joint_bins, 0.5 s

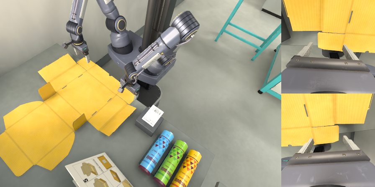R joints 4 13 -2 126 -26 42 15, 343 -247 61, 0 5 -100, -2 -100 -5, 100. L joints -9 19 0 125 -26 41 29, 349 168 60, 0 -5 -100, -2 -100 5, 100. Torso joints 436. Base. Camera 785 490 927, -47 -26 -84, -62 78 11

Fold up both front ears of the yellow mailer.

129 155 118 135 112 94 141 231 127 155 117 134 112 95 142 233 128 128 128 128
